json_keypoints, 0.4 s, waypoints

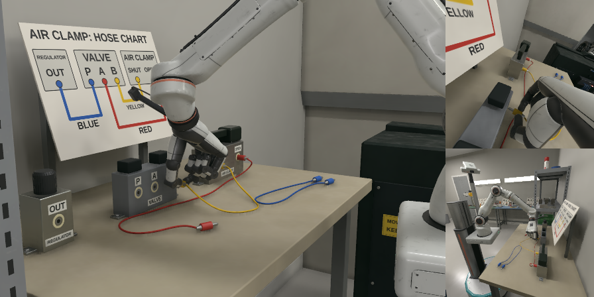R 663 -73 40, 26 -2 -97, -26 -96 -5, 1, tips 26 50 154, 26 81 157, 9 64 89, -15 62 79, -32 60 72. Base. Camera 190 891 338, 35 -92 -19, -93 -36 0
{"arm": {"points": [632.1, -70.5, 155.7, 666.1, -63.2, 40.3, 660.7, -83.4, 39.4], "thumb": [26.3, 50.3, 154.3], "index": [25.7, 80.7, 156.9], "middle": [9.2, 64.3, 88.9], "ring": [-14.6, 61.8, 79.0], "little": [-31.6, 60.0, 71.8]}, "base": [0.0, 0.0, 0.000]}

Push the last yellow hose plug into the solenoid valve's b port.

{"arm": {"points": [637.6, -71.4, 155.7, 671.8, -64.3, 40.5, 666.5, -84.1, 39.5], "thumb": [27.7, 59.4, 150.2], "index": [27.7, 71.9, 152.8], "middle": [9.2, 64.3, 88.2], "ring": [-14.6, 60.8, 79.0], "little": [-30.6, 59.3, 72.3]}, "base": [0.1, 0.0, 0.000]}
